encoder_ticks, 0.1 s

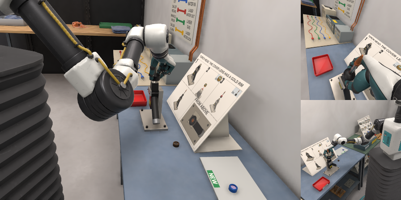R joints 2 39 113 34 -69 40, 475 -357 208, 11 30 -95, 95 -32 1, 34, tips 14 23 124, 25 72 125, 6 73 125, -10 43 56, -22 42 51. Torso joints 424. Base. Camera -329 -638 507, 84 31 -43, 37 -93 6
2072,2491,3336,2434,1260,2506,34,14,23,124,25,72,125,6,73,125,-10,43,56,-22,42,51,424,0,0,2048

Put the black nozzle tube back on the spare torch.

2092,2335,3356,2144,1142,2692,20,18,38,121,22,59,123,7,68,124,-11,44,55,-21,41,52,424,0,0,2048
